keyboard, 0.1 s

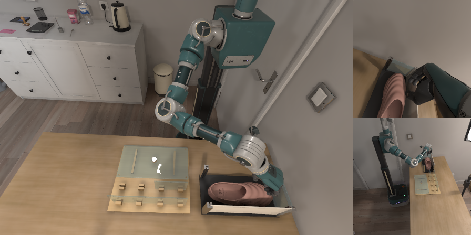R 345 604 207, 6 100 0, 95 -6 -32, 21, tips 15 29 124, 21 65 126, 4 65 125, -13 65 122, -28 67 109. Base. Camera 802, 4 77 64, 100 -5 0

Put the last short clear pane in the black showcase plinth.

> a24 w1 e6
